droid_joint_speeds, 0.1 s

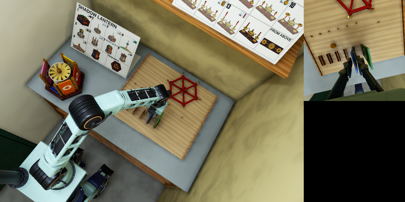R joints 10 37 -17 89 12 55 -31, 532 -207 144, -1 0 -100, 0 -100 0, 19. Torso joints 376. Base. Camera 156 -275 1321, 34 9 -93, 53 -84 12

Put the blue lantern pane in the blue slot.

[0.00, 0.00, 0.00, 0.00, 0.00, 0.00, 0.00, 1.00, 0.000, 0.000, 0.000, 0.00]
